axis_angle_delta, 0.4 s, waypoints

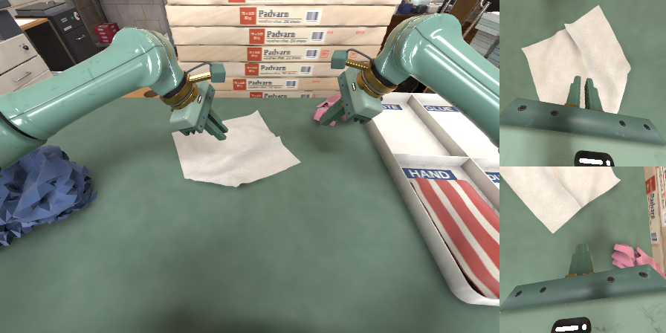R 634 -185 921, 31 37 -88, 94 0 33, 0. L 603 68 908, 20 -46 -86, -94 16 -30, 10. Base. Head 0 48. Camera 218 0 1213, 67 0 -74, 0 -100 0

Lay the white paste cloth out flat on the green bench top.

right position: -1.4 6.5 -2.3; rotation: 0.37 -0.91 0.19 5.0
left position: 1.9 7.4 -1.6; rotation: -0.05 -0.71 0.70 8.5; gripper: 1.0
head: -0.1 0.0
